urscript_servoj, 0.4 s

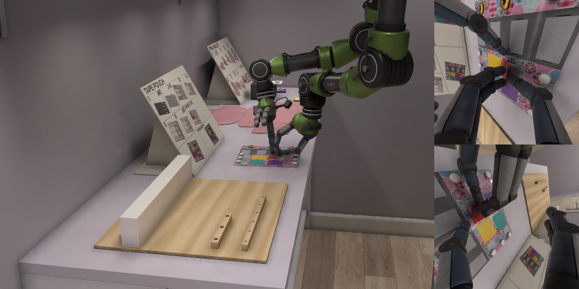R joints -13 14 65 13 -90 -86, 463 9 74, -26 76 -59, 6 63 78, 126, tips 0 -73 146, 12 74 147, -12 74 147. L joints -45 -4 83 -2 -78 59, 421 1 31, 66 16 -73, -72 -17 -68, 0, tips 0 8 146, 12 -10 147, -12 -7 146. Torso joints 777. Base. Camera -81 1583 562, 40 -87 -29, -91 -41 -3
servoj([-0.2307, 0.2446, 1.1347, 0.2334, -1.5753, -1.5052]) # right
rq_move(0) # right
set_thumb([0.000, -0.073, 0.146]) # right
set_index([0.012, 0.074, 0.147]) # right
set_middle([-0.012, 0.074, 0.147]) # right
servoj([-0.7864, -0.0641, 1.4528, -0.0434, -1.3656, 1.0253]) # left
rq_move(255) # left
set_thumb([0.000, 0.008, 0.146]) # left
set_index([0.012, -0.010, 0.147]) # left
set_middle([-0.012, -0.007, 0.146]) # left
set_torso([0.777])
set_base([0.000, 0.000, 0.0000])

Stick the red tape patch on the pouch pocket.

servoj([-0.2342, 0.2419, 1.1400, 0.2381, -1.5757, -1.5019]) # right
rq_move(1) # right
set_thumb([0.000, -0.076, 0.145]) # right
set_index([0.012, 0.073, 0.146]) # right
set_middle([-0.012, 0.073, 0.146]) # right
servoj([-0.7578, -0.0659, 1.5179, -0.0600, -1.4131, 0.9968]) # left
set_base([0.000, 0.000, -0.0003])
